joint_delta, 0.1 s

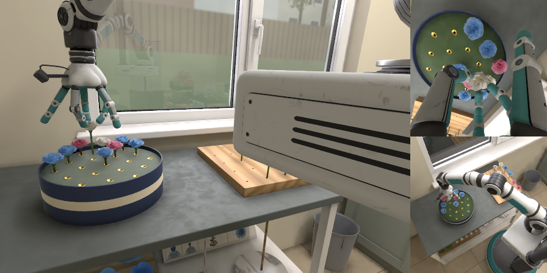R joints -20 55 66 0 60 60, 702 229 200, 0 0 -100, 76 -65 0, 38, tips 0 -26 146, 100 -33 140, 16 21 147, -16 22 146, -89 -29 145. Torso joints 767. Base. Camera 8 370 347, 76 -59 -28, -61 -79 3

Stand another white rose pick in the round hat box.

R500503504500491500485t500506498i499501501m496494498r503495498l500500500
